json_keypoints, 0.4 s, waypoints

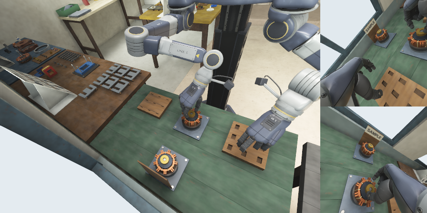R 434 7 913, 0 0 -100, 92 -40 0, 23, tips 15 20 124, 15 74 126, 7 43 75, -10 40 66, -21 39 60. L 463 243 922, 0 0 -100, -91 43 0, 64, tips 15 -7 124, 23 -86 125, 6 -86 125, -10 -40 66, -21 -39 60. Base. Camera 780 165 1441, -46 -45 -77, -53 83 -17
{"right": {"points": [434.2, 7.1, 1033.2, 414.1, 15.1, 913.2, 453.7, -2.0, 913.2], "thumb": [14.8, 20.4, 124.4], "index": [15.1, 73.7, 125.6], "middle": [6.6, 43.2, 74.6], "ring": [-10.4, 40.3, 65.5], "little": [-21.3, 39.4, 59.9]}, "left": {"points": [463.9, 242.9, 1041.5, 425.4, 260.5, 921.6, 501.5, 224.8, 921.4], "thumb": [15.1, -7.3, 124.5], "index": [23.4, -86.3, 125.4], "middle": [6.1, -86.4, 125.1], "ring": [-9.9, -40.3, 65.6], "little": [-21.3, -38.8, 59.7]}, "base": [0.0, 0.0, 0.000]}

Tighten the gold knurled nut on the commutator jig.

{"right": {"points": [431.5, 5.8, 1034.9, 409.7, 8.2, 915.0, 452.2, 3.5, 914.8], "thumb": [14.7, 20.6, 124.4], "index": [14.9, 74.2, 125.5], "middle": [6.6, 43.2, 74.7], "ring": [-10.4, 40.3, 65.6], "little": [-21.1, 39.4, 60.0]}, "left": {"points": [463.6, 243.2, 1041.8, 424.8, 261.2, 922.0, 501.6, 225.1, 921.7], "thumb": [15.0, -7.7, 124.5], "index": [23.4, -86.5, 125.4], "middle": [6.0, -86.6, 125.1], "ring": [-10.0, -40.8, 64.2], "little": [-21.1, -38.8, 59.8]}, "base": [0.1, -0.2, 0.000]}
